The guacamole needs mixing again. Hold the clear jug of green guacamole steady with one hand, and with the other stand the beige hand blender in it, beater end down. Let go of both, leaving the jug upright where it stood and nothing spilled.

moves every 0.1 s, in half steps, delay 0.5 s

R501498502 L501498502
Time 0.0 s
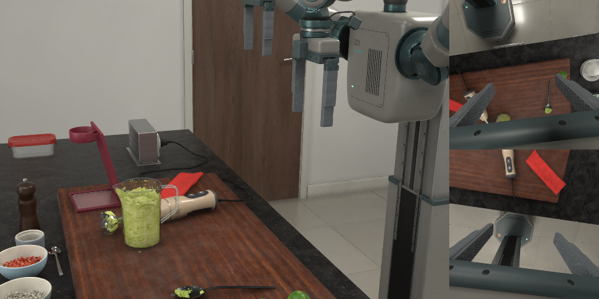C517 R524558664500600500468500595128e511494748 L548580561500600500532500405128e625491530

hold
L502498500501498502500
L500500498503494503500
L500502494507488506500e514508493
L499504489510482509500e523510491
L496506483513476514500e535514486
L495508478518470517500e544522482
L492510475522464518500e553528479
R503500503 L491514471526460521500e560536476
L486514467529454524500e565544473
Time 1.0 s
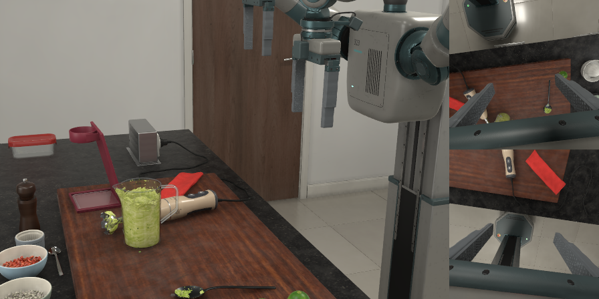C517 R524558664500600500468500595128e511494748 L548580561499600501533501406128e626491529

L483516463533450525500e569552472
L479518462536446528500e572560471
L476522459542444529500e573570471
L472524458546440530500e574580469
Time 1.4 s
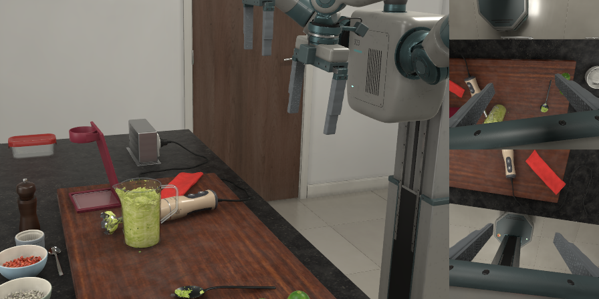C517 R524558664500600500469500595128e511493748 L547581557490599510547513413128e633494527

L468528457550438531500e570592470
L466532456552438530500e565602471
L462536457557438529500e556610473
L457540460558438530500e548618475
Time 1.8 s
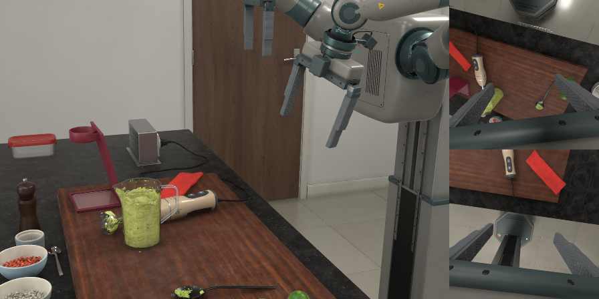C517 R524558664500600500468500595128e511494748 L544584552476595520562531428128e644502523

L451544465561438528500e537626476
L446550470563438527500e528632478
L442556477566442525500e509636482
L439560486567444521500e498640483
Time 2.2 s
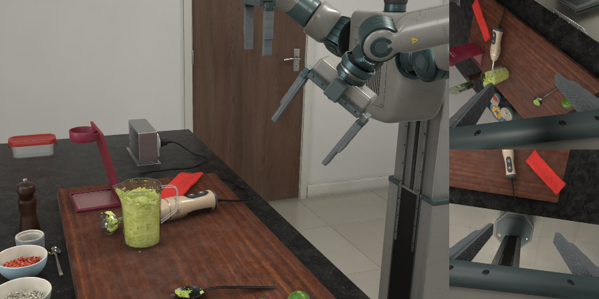C517 R524558664500600500468500595128e511494748 L540588545453583531573556461128e656515518

L435566496567448519500
L432568507566452517500
L429572519564456515500
L428572529561458512500
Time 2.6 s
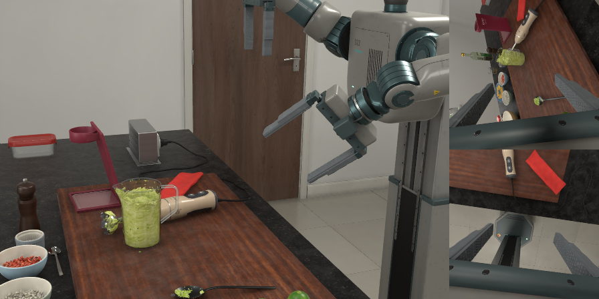C517 R524558664500600500468500595128e511494748 L532596538428560535567573512128e663534514

L425570541559462511500
L425568551558466509500
L424570563554470506500
L429564566548474504500
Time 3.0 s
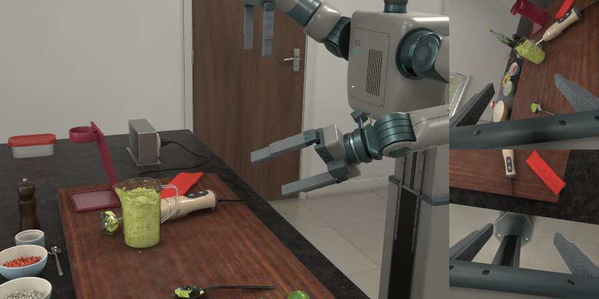C517 R524558664500600500469500595128e511494748 L521605536413539530549567555128e662555512

L434558570543478501500e412576512
L440554573539480500500e410564514
L444546572535484499500e410550514
L450542572531486500500e414542515
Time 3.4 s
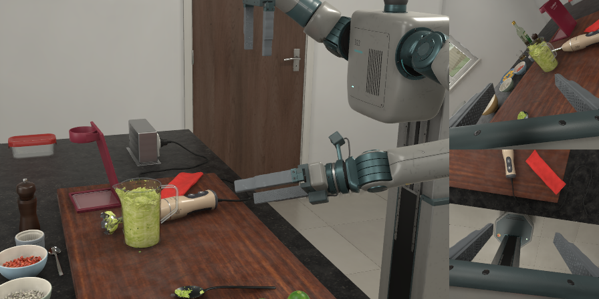C517 R524558664500600500468500595128e511494748 L510617541406525522531547583128e653573512

L456536567525488498500e417534516
L463530565521490499500e424526515
L469524558517492498500e430520515
L472520551515494498500e439516513
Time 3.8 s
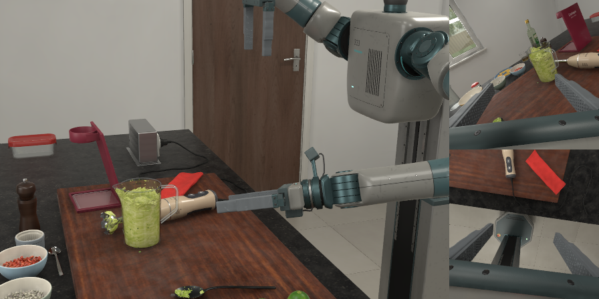C517 R524558664500600500469500595128e511494748 L499626551403519515519525595128e640586514

L478516544513494499500e448512511
L485512535509496498500e456508509
L489506526506496500500e467506508
L494504517e478504505
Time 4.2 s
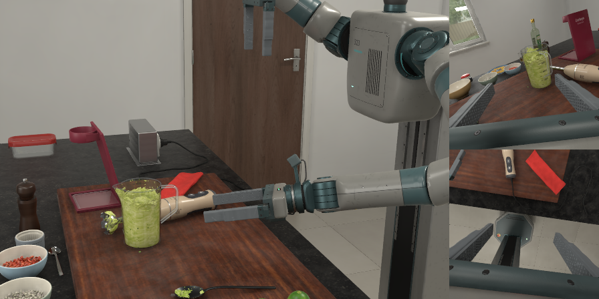C517 R524558664500600500468500595128e511493748 L492632560402517511513511599128e628592516

L497500512
hold
hold
hold
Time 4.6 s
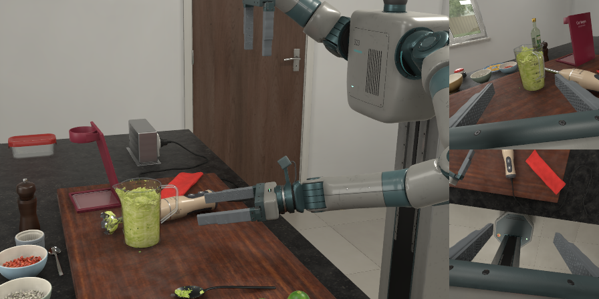C517 R524558664500600500469500595128e511494748 L487636568402517509509502600128e620594518

hold
hold
L503496505
hold
